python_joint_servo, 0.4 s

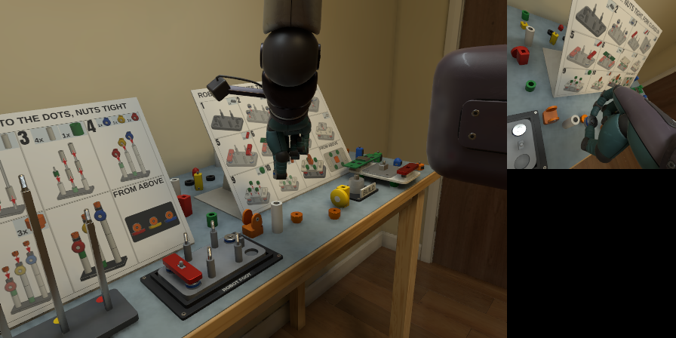R joints -15 47 -7 125 61 -28 -7, 453 -27 119, 0 0 -100, 71 -71 0, 8, tips 17 30 107, 19 62 108, 6 45 63, -10 43 56, -22 42 51. Torso joints 866. Base. Camera 54 396 329, 71 -63 -31, -68 -73 -6
arm.servo_j([-0.260, 0.816, -0.130, 2.188, 1.072, -0.494, -0.126])
arm.gripper.move(0.008)
arm.move_thumb(0.017, 0.030, 0.107)
arm.move_index(0.019, 0.062, 0.108)
arm.move_middle(0.006, 0.045, 0.063)
arm.move_ring(-0.010, 0.043, 0.056)
arm.move_little(-0.022, 0.042, 0.051)
torso.move(0.866)
base.move(0.000, 0.000, 0.000)

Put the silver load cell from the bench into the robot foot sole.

arm.servo_j([-0.470, 1.023, -0.016, 2.082, 1.292, -0.622, -0.053])
arm.gripper.move(0.000)
arm.move_thumb(0.017, 0.034, 0.104)
arm.move_index(0.019, 0.055, 0.105)
arm.move_ring(-0.011, 0.042, 0.056)
